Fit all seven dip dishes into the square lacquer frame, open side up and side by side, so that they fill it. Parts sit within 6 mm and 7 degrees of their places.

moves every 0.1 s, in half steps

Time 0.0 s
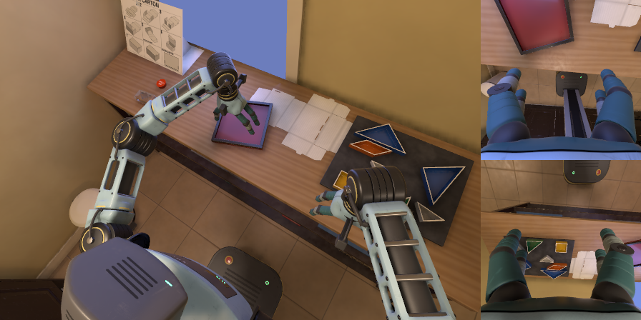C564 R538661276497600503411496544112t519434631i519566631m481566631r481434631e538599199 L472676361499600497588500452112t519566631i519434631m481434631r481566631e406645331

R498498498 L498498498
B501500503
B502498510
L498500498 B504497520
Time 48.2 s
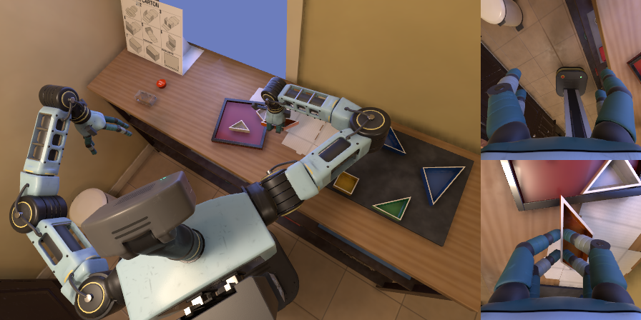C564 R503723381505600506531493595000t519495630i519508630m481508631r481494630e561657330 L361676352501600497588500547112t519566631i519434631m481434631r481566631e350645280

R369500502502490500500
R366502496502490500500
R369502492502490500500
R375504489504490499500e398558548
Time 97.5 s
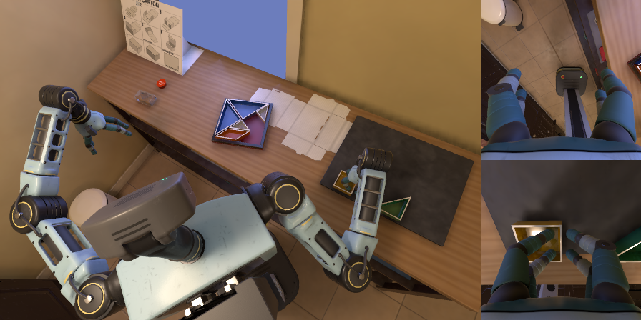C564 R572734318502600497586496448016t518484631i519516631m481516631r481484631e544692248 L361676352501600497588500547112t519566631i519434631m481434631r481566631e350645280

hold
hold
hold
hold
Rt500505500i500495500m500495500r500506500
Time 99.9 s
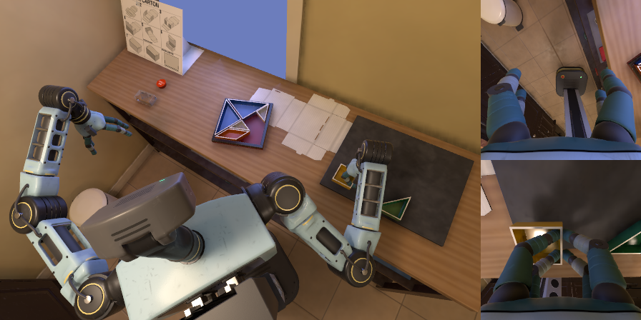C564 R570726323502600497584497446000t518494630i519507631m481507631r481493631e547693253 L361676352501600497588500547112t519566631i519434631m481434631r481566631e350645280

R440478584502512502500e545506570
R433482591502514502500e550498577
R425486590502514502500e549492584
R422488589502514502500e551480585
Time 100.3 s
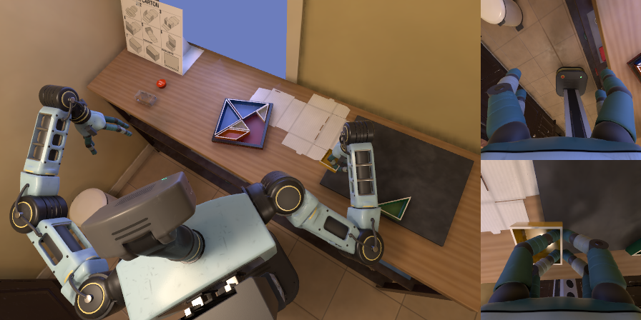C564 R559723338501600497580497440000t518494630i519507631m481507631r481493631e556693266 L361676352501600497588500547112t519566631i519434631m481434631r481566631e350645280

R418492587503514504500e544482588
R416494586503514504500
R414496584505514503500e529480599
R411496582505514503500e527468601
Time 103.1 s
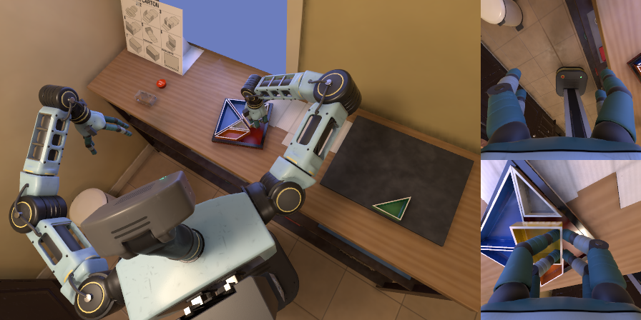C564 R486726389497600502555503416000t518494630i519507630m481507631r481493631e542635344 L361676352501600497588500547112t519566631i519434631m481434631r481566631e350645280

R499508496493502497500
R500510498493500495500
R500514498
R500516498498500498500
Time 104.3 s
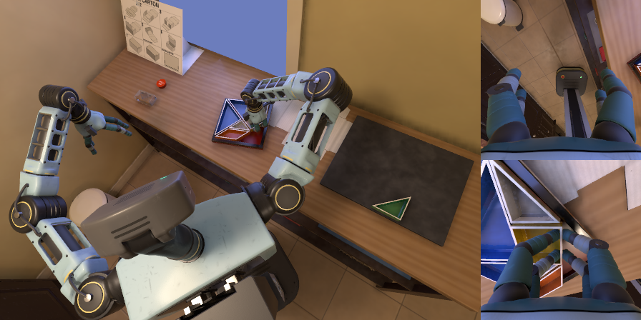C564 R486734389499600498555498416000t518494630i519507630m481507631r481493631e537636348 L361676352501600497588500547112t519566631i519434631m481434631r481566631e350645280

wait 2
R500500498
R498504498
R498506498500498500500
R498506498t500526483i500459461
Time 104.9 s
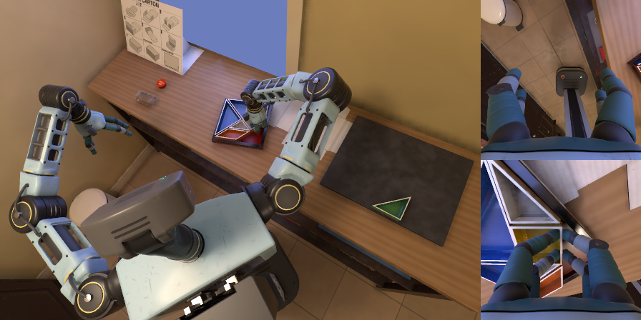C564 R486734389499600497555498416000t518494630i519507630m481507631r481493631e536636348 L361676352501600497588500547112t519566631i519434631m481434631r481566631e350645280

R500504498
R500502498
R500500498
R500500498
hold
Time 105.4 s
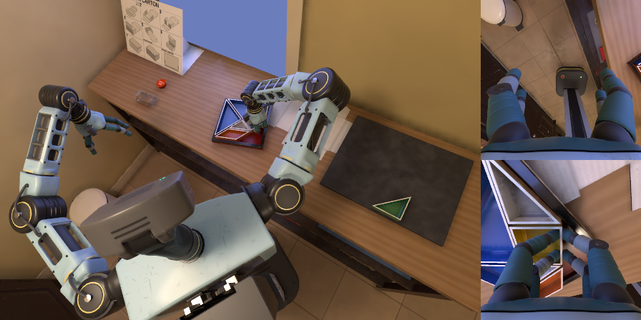C564 R486735389499600497555498417000t518493630i519507630m481507631r481493631e536637349 L361676352501600497588500547112t519566631i519434631m481434631r481566631e350645280

hold
Rt500514492i500475484m500474484r500525484
Rt500499500i500499500m500499500r500499500
Rt500498500i500502500m500502500r500498500
Rt500497500i500504500m500504500r500497500
Rt500497499i500503499m500503499r500497499
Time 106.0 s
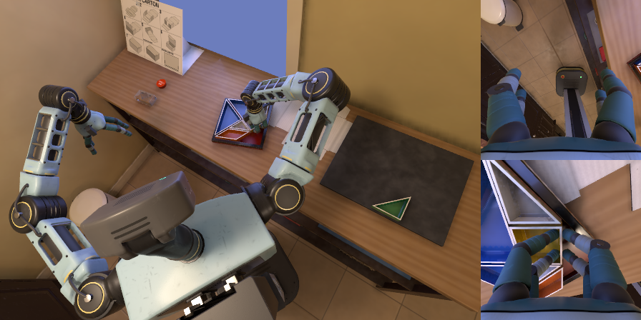C564 R486735389499600497555498417003t518490630i519510631m481510631r481490631e536637349 L361676352501600497588500547112t519566631i519434631m481434631r481566631e350645280

R500500498t500498500
Ri500502500m500502500r500497500
Rm500502500
Rt500499501i500502501
hold
Rm500501500
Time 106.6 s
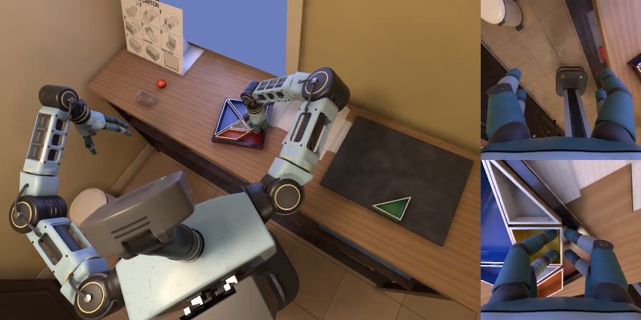C564 R486735389499600497555498417009t518487631i519512630m481514631r481487631e536637349 L361676352501600497588500547112t519566631i519434631m481434631r481566631e350645280

hold
Ri500502500
hold
R502492498t500497500i500505500m500502500r500497500
R501484496i500506501
R501470496m500502500
R501456496i500503501
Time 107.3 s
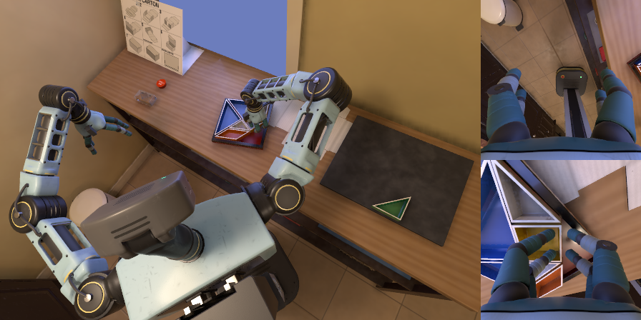C564 R486732389499600498555498417017t518484631i519517631m481515631r481484631e537636348 L361676352501600497588500547112t519566631i519434631m481434631r481566631e350645280

R516450496i500499500
R542458496498498498500
R572470493498494498500
R596478490498492498500
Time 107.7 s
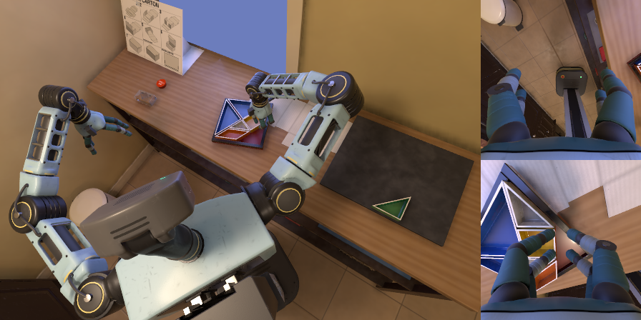C564 R494726388500600497557498418016t518484631i519516631m481516631r481484631e544635343 L361676352502600497588500547112t519566631i519434631m481434631r481566631e350645280

R607484486500492498500e591560436
R608488482500492498500e594596425
R600494477499490496500e581660419
R601496471497490496500e554692413
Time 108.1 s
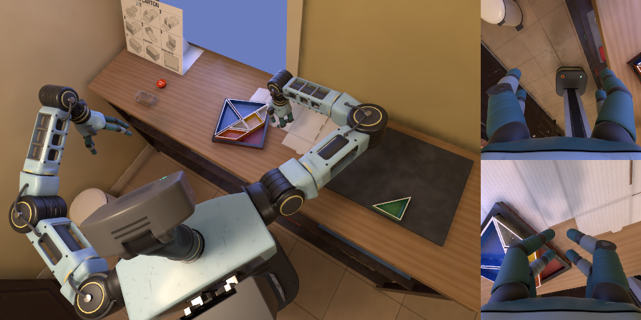C564 R511723386499600497561498421016t518484631i519516631m481516631r481484631e560652330 L361676352501600497588500547112t519566631i519434631m481434631r481566631e350645280

R612500463497490496500
R627500454497492496500
R632500450499492494500
R627500444499492494500e513548409
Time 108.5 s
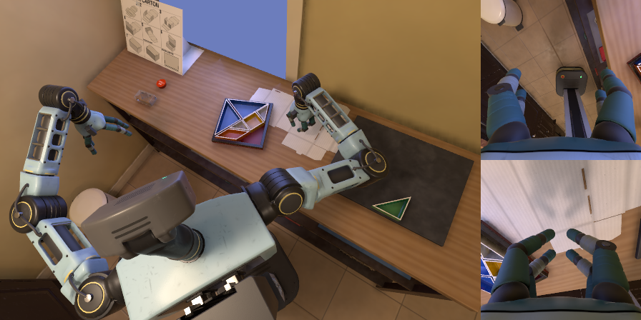C564 R532723379499600497565498424016t518484631i519516631m481516631r481484631e564679313 L361676352502600497588500547112t519566631i519434631m481434631r481566631e350645280

R624502439499490494500e517520410
R619500433497490496500
R619498429497490496500
R614494426497490496500
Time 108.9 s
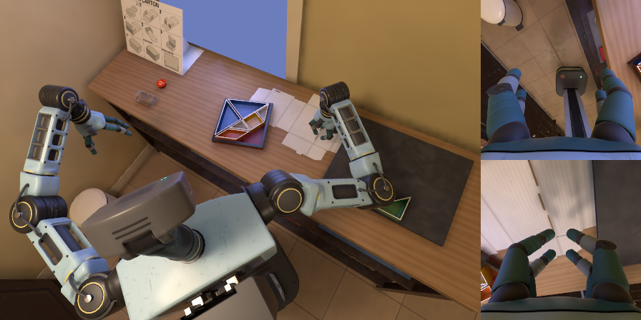C564 R552724369500600496570497428016t518484631i519516631m481516631r481484631e566684297 L361676352502600497588500547112t519566631i519434631m481434631r481566631e350645280

R612494422499490496500
R607494419499490496500
R604494415499490496500
R600496410498490498500e487506425
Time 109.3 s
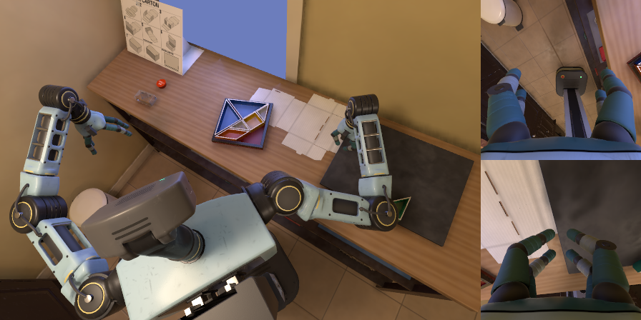C564 R570723355501600497574497433016t518484631i519516631m481516631r481484631e565686283 L361676352502600497588500547112t519566631i519434631m481434631r481566631e350645280

R597498404498490498500e483506428
R592500401500492498500
R588500398500490498500
R583500394500490498500
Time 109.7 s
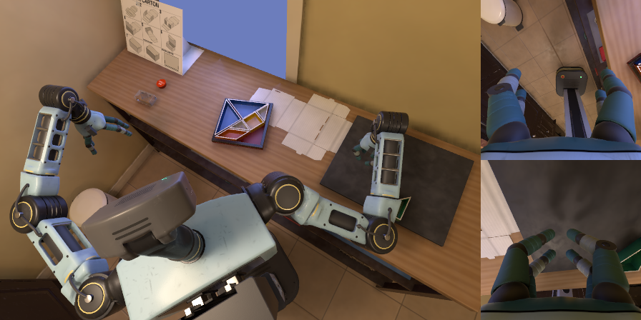C564 R585723339501600497578497437016t518484631i519516631m481516631r481484631e562686270 L361676352501600497588500547112t519566631i519434631m481434631r481566631e350645280

R577500391498490498500
R570502388498490498500
R566504387498490498500e470490438
R562504387500490498500e464508451
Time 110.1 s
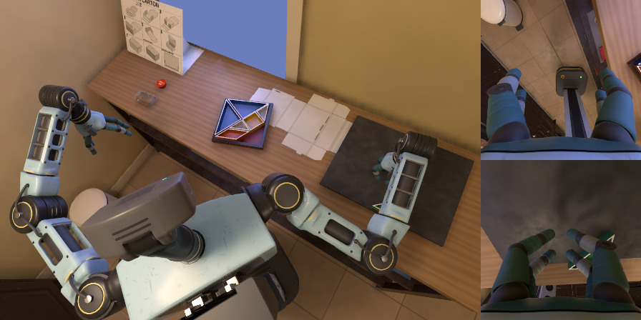C564 R597724321501600497581497442016t518484631i519516631m481516631r481484631e558684258 L361676352501600497588500547112t519566631i519434631m481434631r481566631e350645280

R558506390500492498500e465512459
R547510398500492498500e468508462
R539512407498494498500
R528512421498494498500
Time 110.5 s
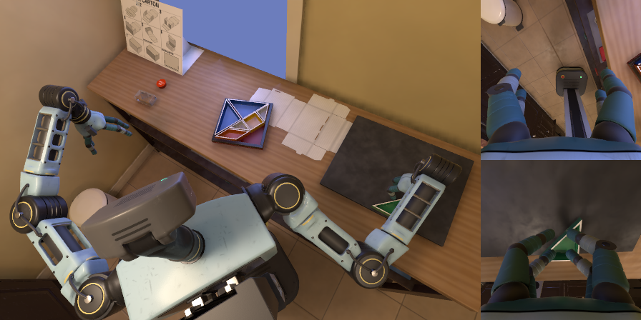C564 R605725304502600497584497446016t518484631i519516631m481516631r481484631e552685251 L361676352501600497588500547112t519566631i519434631m481434631r481566631e350645280

R522510434
R517508449500496500500e485500482
R510508462e487510492
R506508475500498500500e490512498
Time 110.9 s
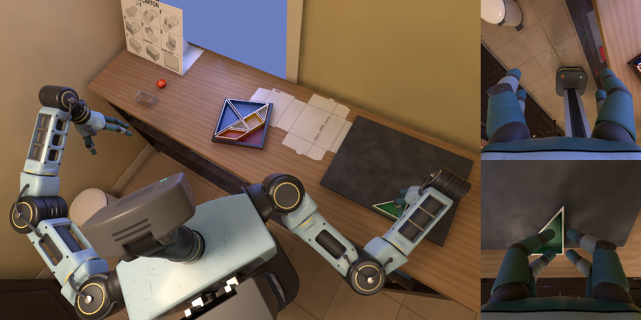C564 R608727295502600497585497447016t518484631i519516631m481516631r481484631e549685248 L361676352501600497588500547112t519566631i519434631m481434631r481566631e350645280

R502508486
R501504492
hold
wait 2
R498506498
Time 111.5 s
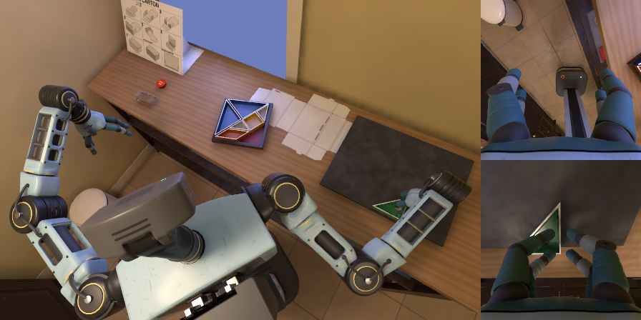C564 R608728294502600496585496448016t518484631i519516631m481516631r481484631e548685248 L361676352501600497588500547112t519566631i519434631m481434631r481566631e350645280

R497514496500498498500
R497522496
R497524496
R498524498
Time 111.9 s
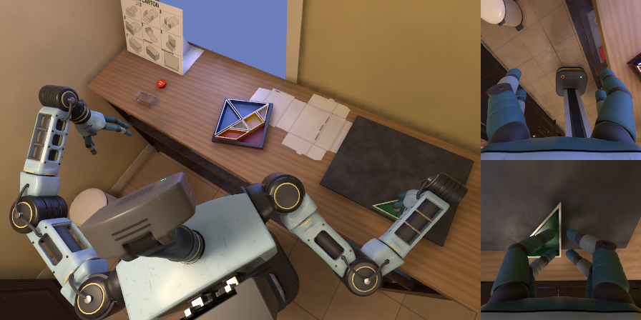C564 R608731294503600496585496448016t518484631i519516631m481516631r481484631e547686247 L361676352501600497588500547112t519566631i519434631m481434631r481566631e350645280

R500520498
R500514498
R500510498
hold
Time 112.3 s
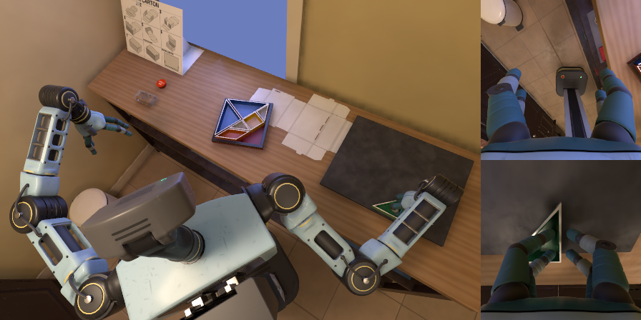C564 R608734294503600496585495448016t518484631i519516631m481516631r481484631e547687248 L361676352501600497588500547112t519566631i519434631m481434631r481566631e350645280

hold
hold
Rt500505500i500495500m500496500r500505500
hold
Rt500505500i500495500m500496500r500505500
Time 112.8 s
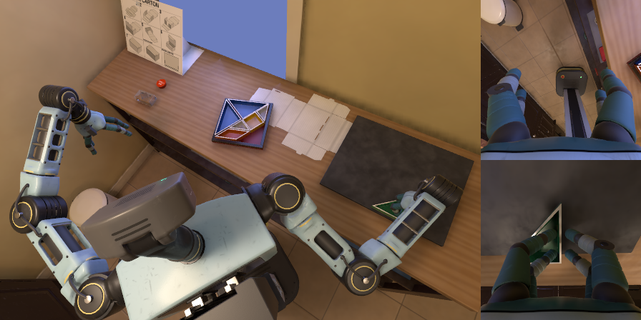C564 R608734294503600496585495448009t518488631i519513631m481513631r481487631e547687248 L361676352501600497588500547112t519566631i519434631m481434631r481566631e350645280

Rt500505500i500495500m500496500r500505500
Rt500505500i500495500m500496500r500505500
Rt500505500i500495500m500496500r500505500
Rt500499500i500499500m500496500r500501500
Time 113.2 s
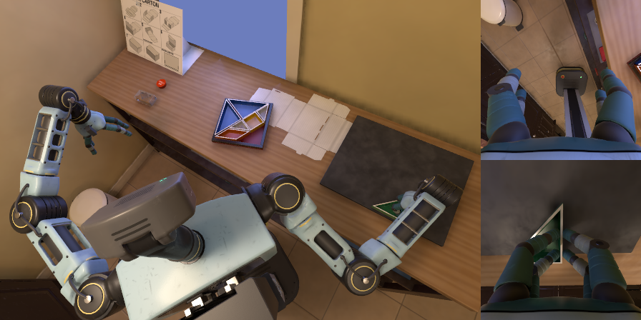C564 R608734294503600496585495448002t518492632i519509632m481509631r481491632e547687248 L361676352501600497588500547112t519566631i519434631m481434631r481566631e350645280

Rt500506497i500490496m500492497r500509496
Rt500519490i500472483m500475485r500527484
Rt500529481i500460468m500462470r500540468
Rt500531477i500457461m500459463r500542462
Rt500529478r500541463
Rt500529479
hold
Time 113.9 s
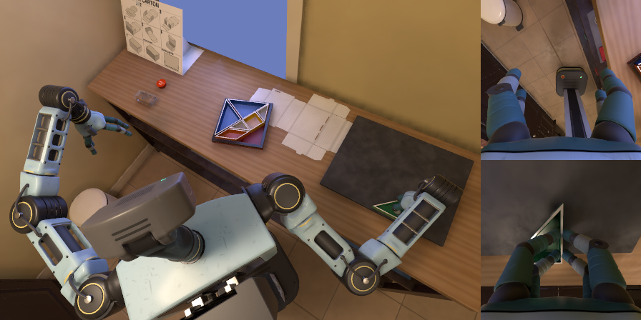C564 R608735294503600496586495448000t518495630i519507631m481507630r481494630e547687248 L361676352501600497588500547112t519566631i519434631m481434631r481566631e350645280

hold
R500494498
R500488498
R500478498
R498472500
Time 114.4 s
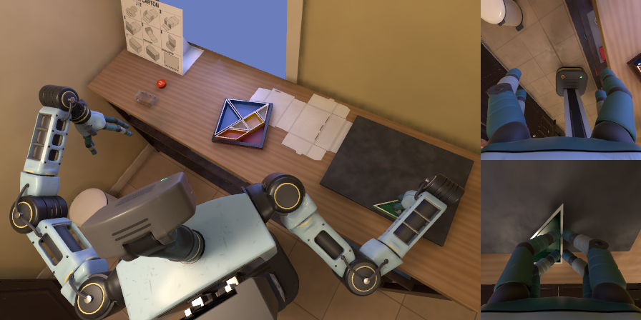C564 R608732294503600496586495448000t518495630i519507631m481507630r481494630e547687247 L361676352501600497588500547112t519566631i519434631m481434631r481566631e350645280

R496464503
R497460505e507494503
R497462505
R497468505
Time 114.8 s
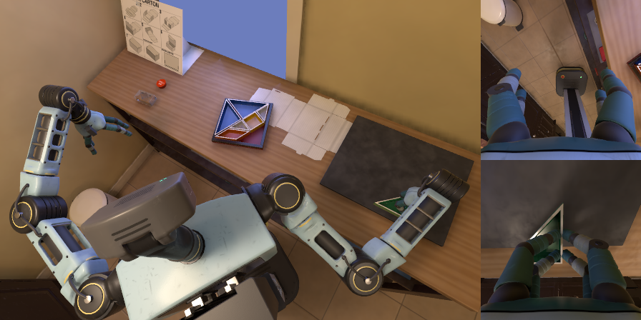C564 R608726295503600496585495448000t518495630i519507631m481507630r481494630e548685248 L361676352501600497588500547112t519566631i519434631m481434631r481566631e350645280

R496480503
hold
R498496498
Rt500528480
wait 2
R497494505
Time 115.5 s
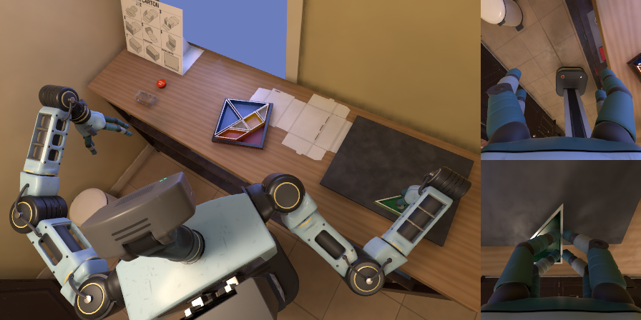C564 R607725296503600496585495448000t518495630i519507631m481507630r481494630e549685248 L361676352501600497588500547112t519566631i519434631m481434631r481566631e350645280

R494488513
R490486528
R484486541500498500500
R476488554500496500500
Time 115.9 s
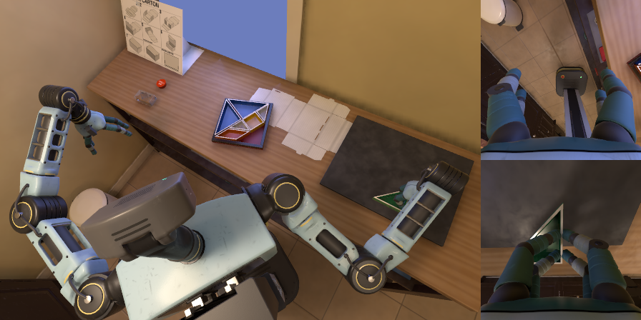C564 R606723300503600496586495448000t518495630i519507631m481507630r481494630e550684249 L361676352501600497588500547112t519566631i519434631m481434631r481566631e350645280

R469490563502494502500
R463492574502494502500e519514533
R454492586502494502500e523516543
R443492594500492500500e523516547
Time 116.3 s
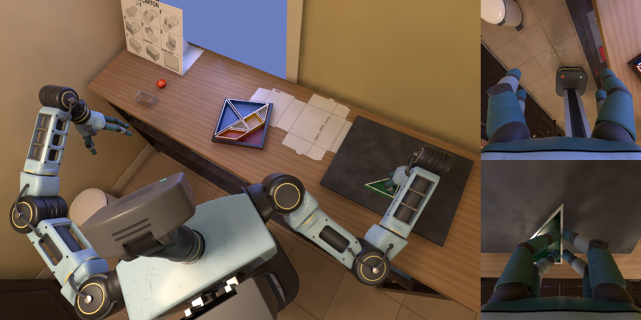C564 R600722312503600497587496451000t518495630i519507631m481507630r481494630e554686254 L361676352501600497588500547112t519566631i519434631m481434631r481566631e350645280

R434490597500492500500e524512549
R430492596500492500500e522512553
R425492594502492502500
R421492591502492502500
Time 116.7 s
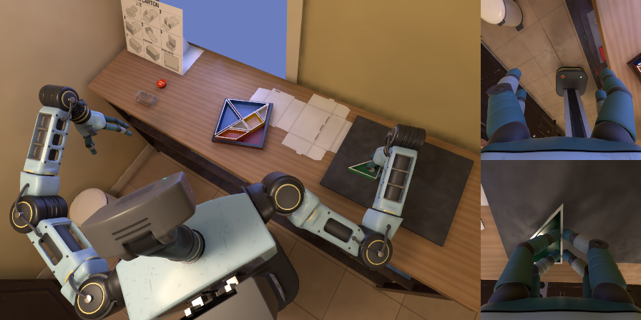C564 R589721330504600496589495456000t518495630i519507631m481507630r481494630e558688263 L361676352501600497588500547112t519566631i519434631m481434631r481566631e350645280

R415494590502492502500
R410496586502492502500
R406496585500492502500
R405496581502492502500
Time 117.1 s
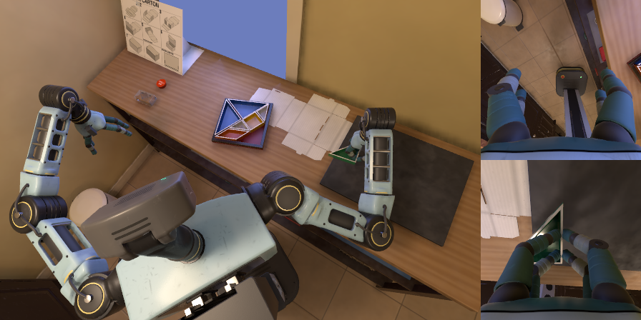C564 R574720345504600497592495460000t518495630i519507631m481507630r481494630e561689274 L361676352501600497588500547112t519566631i519434631m481434631r481566631e350645280

R402496576502492500500t500528481i500457460m500459463e524484567
R399498570502492502500e522480567
R394498565500492502500
R392498559500492502500
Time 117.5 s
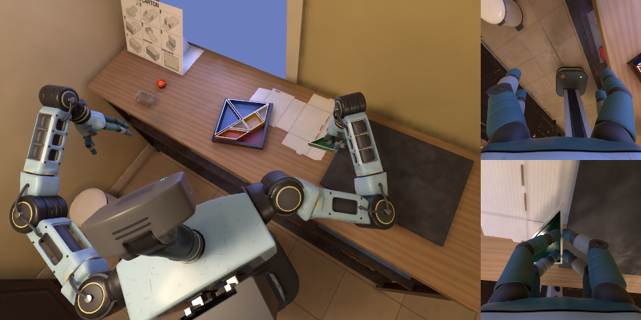C564 R557720358504600497593495464000t518494630i519507631m481507630r481494630e565686286 L361676352501600497588500547112t519566631i519434631m481434631r481566631e350645280

R391498555502492502500
R388498551502492502500
R384500550503492504500
R383500544500492502500
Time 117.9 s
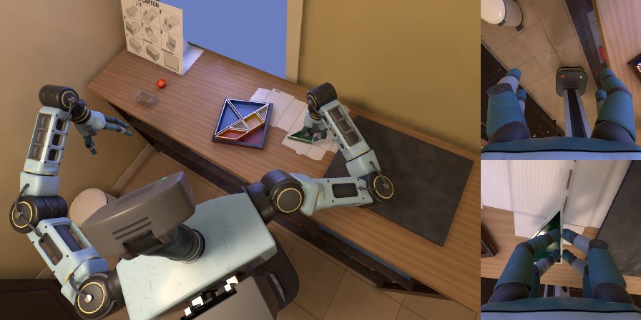C564 R538720368505600497595495469000t518494630i519507631m481507630r481494630e566682300 L361676352501600497588500547112t519566631i519434631m481434631r481566631e350645280

R381500540501490504500
R380498534503490504500
R379498528503492504500
R382500522503492504500
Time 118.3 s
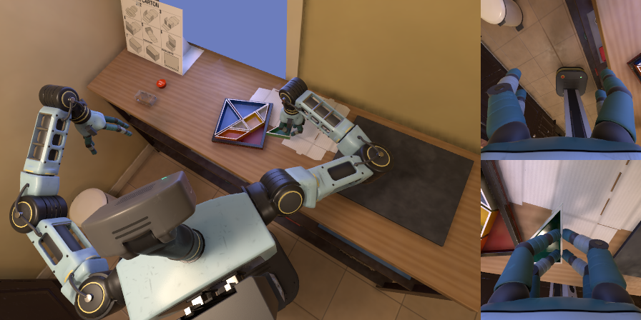C564 R518721375505600497596495474000t518494630i519507631m481507630r481494630e565673317 L361676352501600497588500547112t519566631i519434631m481434631r481566631e350645280

R389504515501492504500
R403506511
R414504507501494504500
R426504505
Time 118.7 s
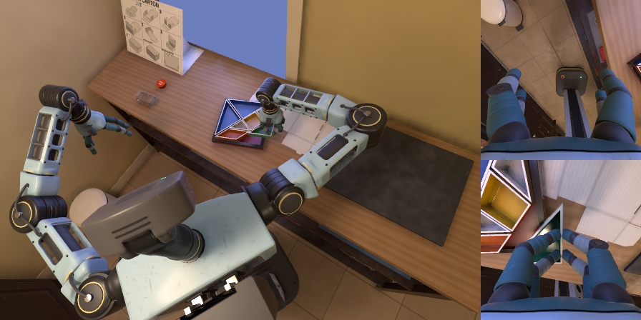C564 R500722378505600497597495478000t518494630i519507631m481507630r481494630e558649332 L361676352501600497588500547112t519566631i519434631m481434631r481566631e350645280

R436504502503496504500
R449504500
R463504497501496504500
R477504497
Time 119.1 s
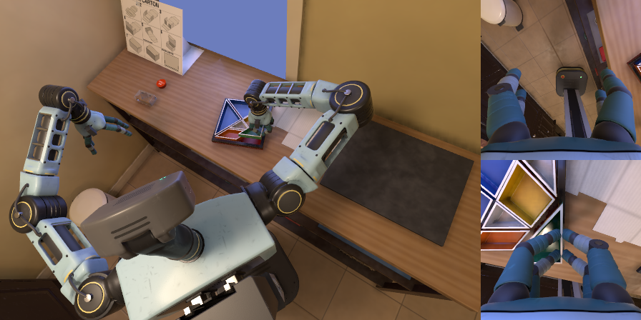C564 R491723378504600498598495480000t518494630i519507631m481507630r481494630e550639339 L361676352501600497588500547112t519566631i519434631m481434631r481566631e350645280

R488504498500498502500
Rt500527482m500459462
R497500496
hold
hold
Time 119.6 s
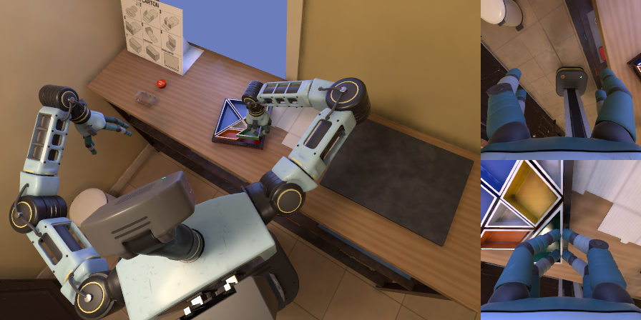C564 R489724378504600498598496481000t518494630i519507631m481507630r481494630e548638340 L361676352501600497588500547112t519566631i519434631m481434631r481566631e350645280

hold
R502502498
R502504498502500502500
R502508498503502504500
R499510496
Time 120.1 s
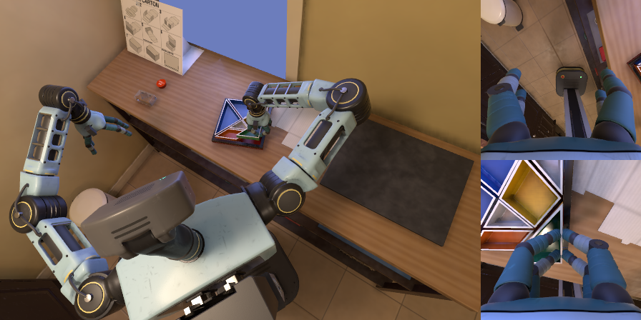C564 R490725378503600499598497481000t518494630i519507631m481507630r481494630e549639340 L361676352501600497588500547112t519566631i519434631m481434631r481566631e350645280

R497516496
R497520496
R500522498
R499522496
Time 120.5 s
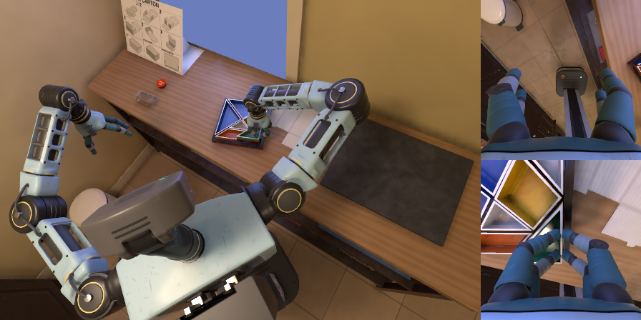C564 R489728378502600499598498480000t518494630i519507631m481507630r481494630e548639341 L361676352501600497588500547112t519566631i519434631m481434631r481566631e350645280

R501520496
R499516496
R500512498
R500506498
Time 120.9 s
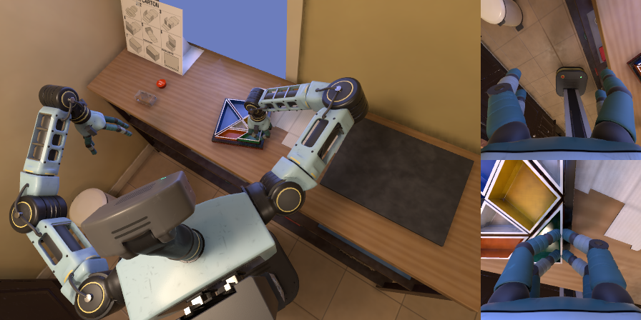C564 R489732378502600499598498480000t518494630i519507631m481507630r481494630e547640342 L361676352501600497588500547112t519566631i519434631m481434631r481566631e350645280

R500502498
hold
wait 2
R500500498
R500504498
